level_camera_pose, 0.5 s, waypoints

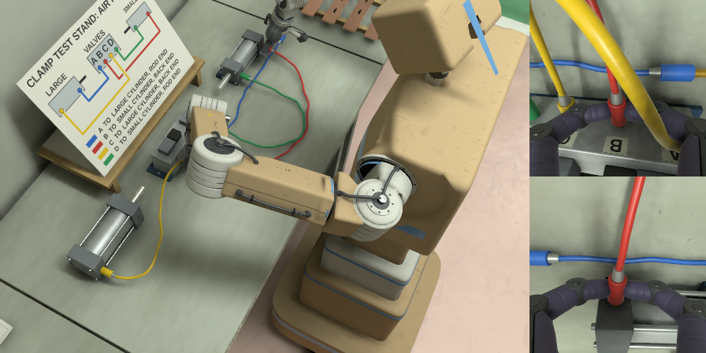R 19 1224 1159, -26 96 12, -44 -1 -90, 9, tips 0 -14 129, 0 12 129. L -169 1221 797, -19 94 29, -48 18 -86, 8, tips 0 13 130, 0 -12 131. Base. Camera 1254, 1 86 51, 100 -1 0
R505806540474596512456499410009t500500500i500500500 L458805449481594529452518414008t500500500i500500500 B500500500

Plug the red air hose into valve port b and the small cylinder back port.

R502806541474596512456499410000t500517489i500471475 L456805451481594529452518414000t500480485i500531474
